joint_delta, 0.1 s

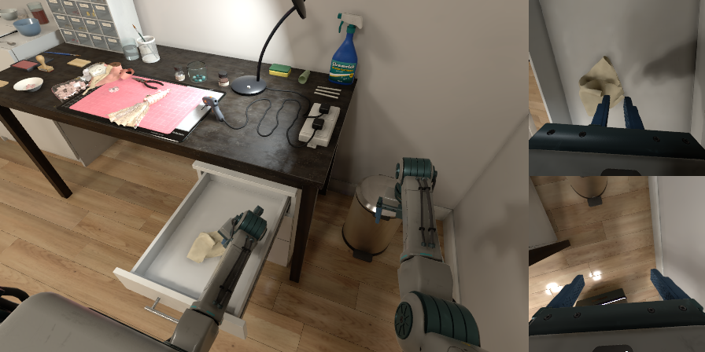R joints 42 -9 52 -16 -95 13, 713 -169 670, -1 -16 -99, -14 -98 16, 110. L joints 9 -3 81 -30 -84 -12, 535 309 551, 11 45 -89, -21 -86 -46, 22. Torso joints 660. Head 21 46. Camera 129 29 1371, 65 25 -72, 36 -93 0

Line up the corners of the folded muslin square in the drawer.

R500500501500500500500 L511543524654448476500
